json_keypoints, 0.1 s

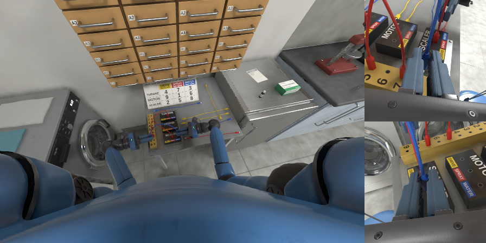R 425 8 90, -1 94 -34, 100 1 -1, 12. L 400 183 94, 33 -91 -26, -94 -34 -1, 12. Base. Camera 97 -3 794, 50 -2 -86, -4 -100 0
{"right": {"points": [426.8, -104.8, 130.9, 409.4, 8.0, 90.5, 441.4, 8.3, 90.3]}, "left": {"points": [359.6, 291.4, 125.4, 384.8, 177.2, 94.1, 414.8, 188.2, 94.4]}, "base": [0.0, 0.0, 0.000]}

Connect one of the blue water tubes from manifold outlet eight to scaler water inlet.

{"right": {"points": [425.4, -104.0, 116.0, 414.0, 9.4, 77.1, 434.0, 9.6, 77.0]}, "left": {"points": [359.4, 292.1, 108.2, 390.5, 180.0, 77.0, 409.3, 186.9, 77.3]}, "base": [0.1, 0.0, 0.000]}
